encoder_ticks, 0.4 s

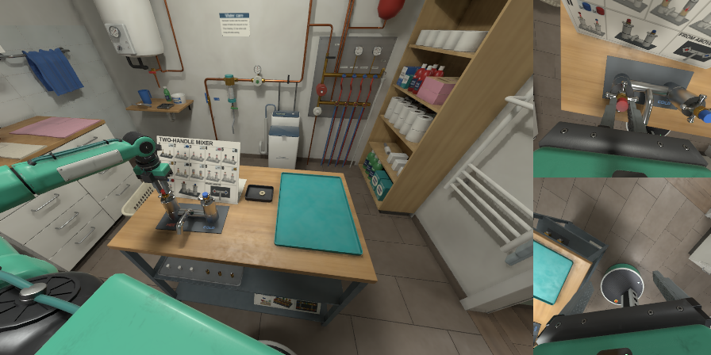R joints 100 83 -83 124 -80 103 -104, 420 -421 1142, 0 0 -100, -57 -82 0, 110. L joints 55 88 -61 100 88 -84 27, 468 595 991, 0 0 -100, 27 -96 0, 21. Torso joints 691. Base. Camera 133 30 1491, 71 26 -65, 35 -94 0
3182,2997,1103,3455,1140,3217,867,110,2673,3049,1350,3185,3045,1095,2359,21,691,0,0,2048

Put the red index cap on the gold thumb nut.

3181,2997,1103,3455,1140,3217,867,110,2670,3048,1348,3184,3044,1099,2359,16,691,0,0,2048
